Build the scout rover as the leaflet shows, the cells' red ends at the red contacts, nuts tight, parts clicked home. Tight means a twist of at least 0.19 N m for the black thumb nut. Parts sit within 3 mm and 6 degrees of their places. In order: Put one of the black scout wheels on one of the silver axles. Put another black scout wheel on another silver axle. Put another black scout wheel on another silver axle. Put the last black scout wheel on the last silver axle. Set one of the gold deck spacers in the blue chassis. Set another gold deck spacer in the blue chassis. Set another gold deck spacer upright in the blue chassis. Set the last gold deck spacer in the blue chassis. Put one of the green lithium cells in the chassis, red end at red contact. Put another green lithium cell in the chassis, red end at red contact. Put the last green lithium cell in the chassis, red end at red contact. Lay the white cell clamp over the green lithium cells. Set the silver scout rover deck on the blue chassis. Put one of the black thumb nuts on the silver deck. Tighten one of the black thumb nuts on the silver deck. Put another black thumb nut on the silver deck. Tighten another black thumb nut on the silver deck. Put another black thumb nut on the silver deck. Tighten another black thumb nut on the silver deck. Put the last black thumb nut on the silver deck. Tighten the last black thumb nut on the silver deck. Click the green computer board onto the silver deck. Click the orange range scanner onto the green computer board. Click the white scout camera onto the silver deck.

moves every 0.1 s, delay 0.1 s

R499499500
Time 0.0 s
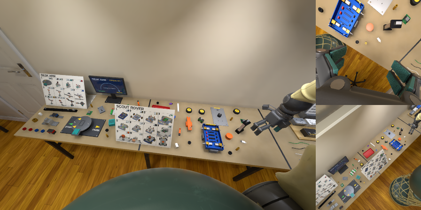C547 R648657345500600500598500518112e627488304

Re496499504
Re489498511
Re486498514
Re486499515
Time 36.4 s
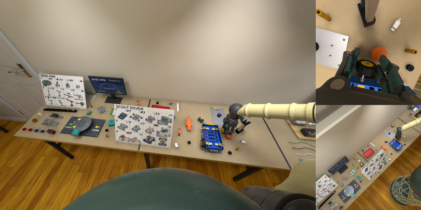C548 R631714379514599497486499401054e668576303

hold
hold
R501500500
hold
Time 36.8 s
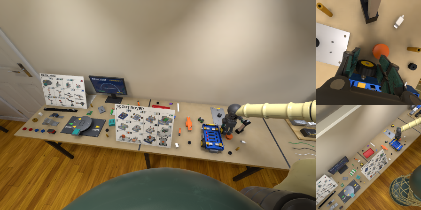C547 R631714380513599498487500401054e668576305

hold
R498499500
R496499500
R495500500
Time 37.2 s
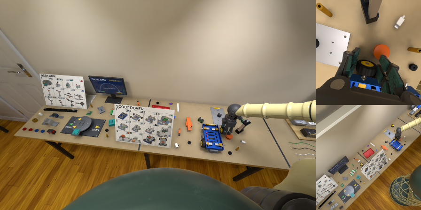C547 R630715380513599498487500401054e667576305

hold
R497500500
R495500500e501503499
R494499500e500503500
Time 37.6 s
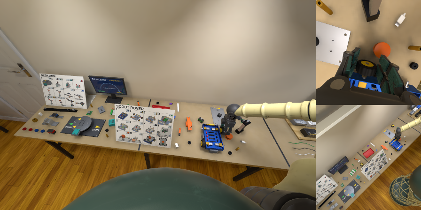C547 R629715381514599498487500401054e667576307

R494500500e499500502
R492500500e498499504
R499499500500500500500
hold
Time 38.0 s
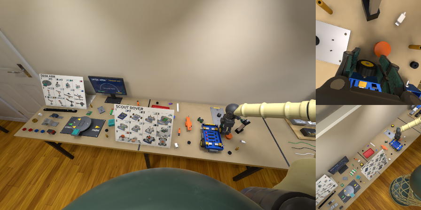C547 R627715381514599498487500401054e665576307

R498499499
hold
hold
hold
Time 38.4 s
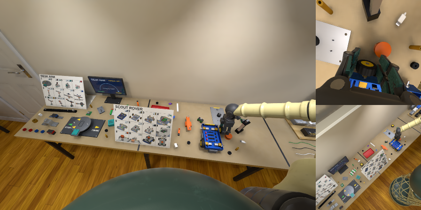C548 R625715380514599498487500401054e664576306

hold
R499499499
R500499498
R500499498500499501500
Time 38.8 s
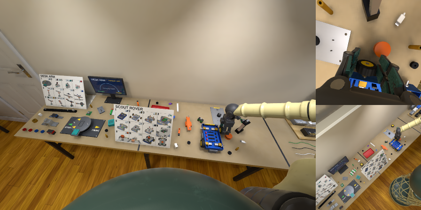C548 R626715380514599498487500401054e665576306

R500500499
R498501501
R496501501
R494501500
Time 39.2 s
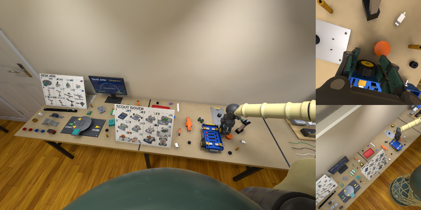C547 R627715380513599498488500401054e667576306

R495500500
R496500500
R495500500
R493500500
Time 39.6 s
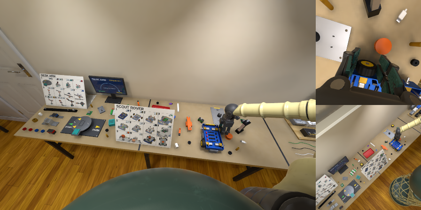C547 R626715381513599498488500401054e667576308

R493500500
R499499500
R500500499
hold
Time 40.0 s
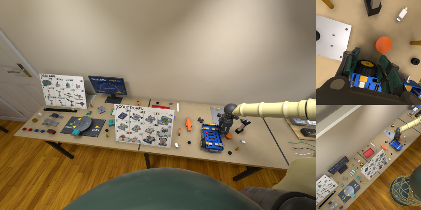C547 R624715381513599498487500401054e666576308

hold
hold
hold
R499500500500500500514
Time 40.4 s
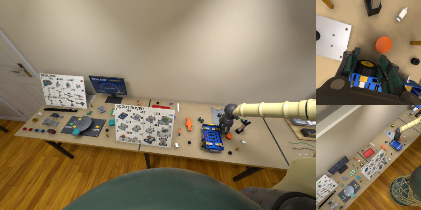C547 R625715381513599498487500401054e667576308

R499499500500500500512
hold
hold
hold
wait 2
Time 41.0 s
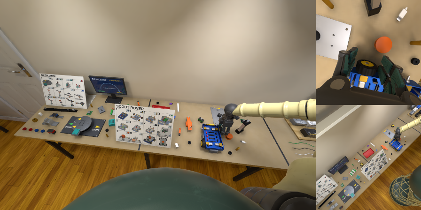C547 R625714381513599498487500401067e667576308

R501487499
R504473500501502500500
R510464507507509500500
R517461515514517500514
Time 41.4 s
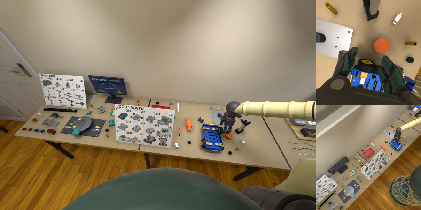C547 R627707381513599500485502401067e669575303

R522469523519524500500
R524480528523528500500
R525488530525530500500
R524493528525530500500
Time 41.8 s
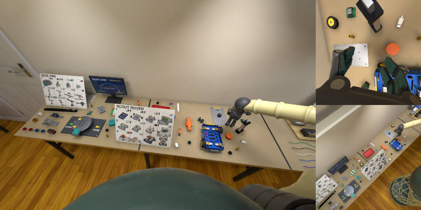C547 R636695392517596524450529418081e675578288

R522496525524529500500
R520497523524528500500
R519497523524527500500
R519498523523527500500
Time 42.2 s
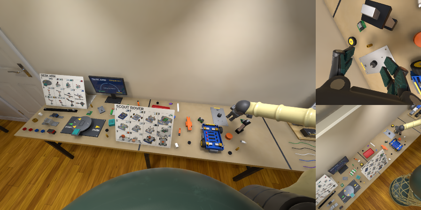C547 R646694403532583545423551461081e675579288

R519499522523528500500
R519500521524528500500
R520502521525529500500
R521503522525530500500e479509540
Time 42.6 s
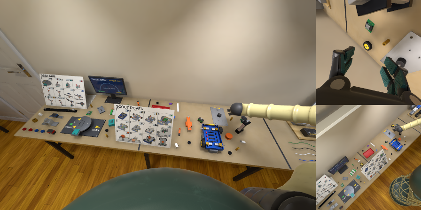C547 R655694412553566553417554514081e670578299

R520506523525530500500e475514545
R519509522525530500500e472518546
R519511521524530500500
R519514521524530500500
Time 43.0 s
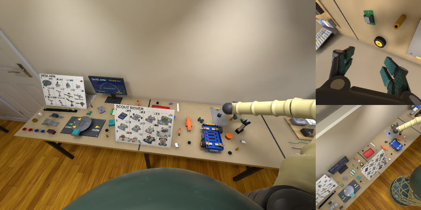C547 R665697422575548545436538566081e661583317

R520518523524530500500
R522523526524529500500
R519524522519524500500
R513522514512516500500
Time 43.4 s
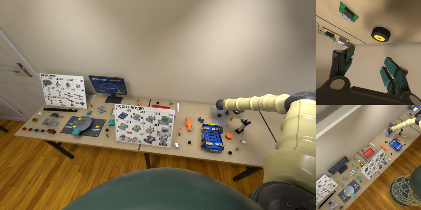C547 R675705433590536524472509596081e645596335

R506514507507508500500
R501505502
hold
hold
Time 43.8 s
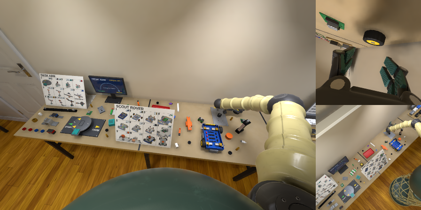C547 R678710435592534516482500598081e636605342

R499500500
R499505500500500500496
R499512500
R499516500
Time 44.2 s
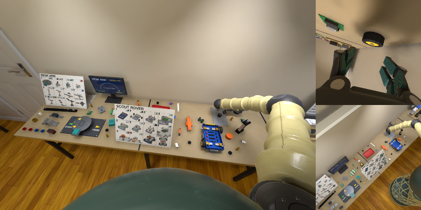C547 R677712436592535517482500598076e636605342

R499518499
R498515500
R499510499
R499504499
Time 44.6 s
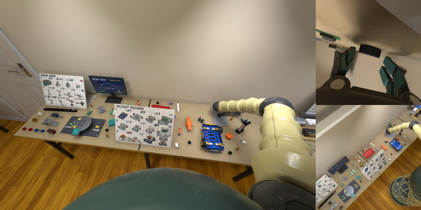C547 R677719436592534517482500598077e632611344

R499501499
hold
hold
R500499500500500500460
R500500500500500499460
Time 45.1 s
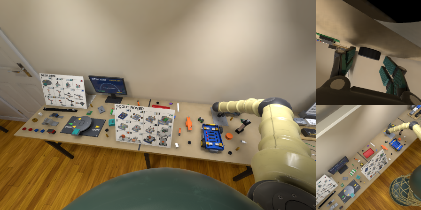C547 R677720435592535517482500598077e631612344

R499500500500500499460
R499500500500500500460
R499500499500500500490
R499500499500500500490
R500500499500500500490
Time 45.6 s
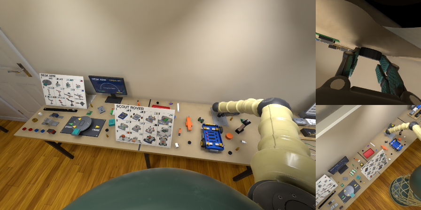C547 R678720436593534517482500598054e630613344

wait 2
R499496500
R499490500
R500483499
R500479499
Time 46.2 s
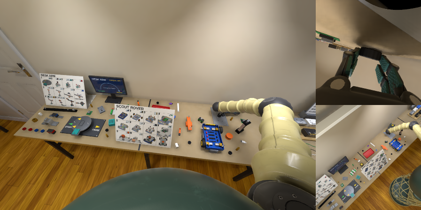C547 R677719435593534517482500598054e631611344

R500485499
hold
R499499501
hold
